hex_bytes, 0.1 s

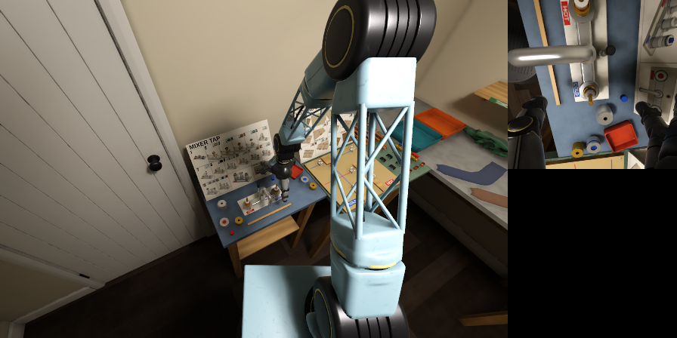R 112 801 575, -4 100 6, -34 -7 94, 147, tips 0 -87 178, 30 125 157, 0 84 179, -30 119 162. Base. Camera 906, 0 77 64, 100 0 0

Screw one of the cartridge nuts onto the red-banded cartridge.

800800800800800800000800800800800800800800800800800800800800800800
